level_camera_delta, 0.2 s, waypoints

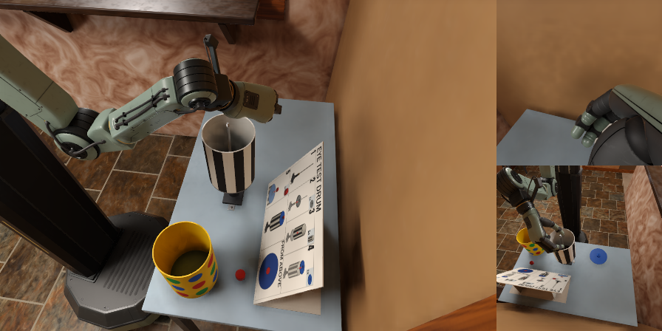R 4 535 598, -10 76 64, 98 18 -6, 47, tips 19 23 149, 30 89 150, 8 89 150, -14 48 80. Camera 1715, -1 80 60, 100 1 0

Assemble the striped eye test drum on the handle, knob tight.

R487501536491491496499t500500500i500500500m500500500r500500499
